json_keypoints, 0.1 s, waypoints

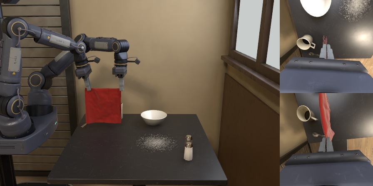R 380 53 963, 19 7 -98, -6 -99 -9, 3. L 556 44 963, 0 -5 -100, -6 -100 5, 2. Camera 687 -1366 1365, -2 96 -29, 100 2 -1
{"right": {"points": [357.4, 44.6, 1080.3, 380.9, 64.6, 963.7, 379.5, 42.1, 961.8]}, "left": {"points": [556.3, 50.3, 1083.1, 555.6, 33.5, 963.8, 557.0, 55.1, 962.7]}}

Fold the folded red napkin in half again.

{"right": {"points": [354.7, -14.9, 1042.0, 377.8, 3.0, 925.2, 376.6, -16.9, 923.6]}, "left": {"points": [552.8, -10.5, 1044.2, 552.1, -26.5, 924.8, 553.4, -6.6, 923.8]}}
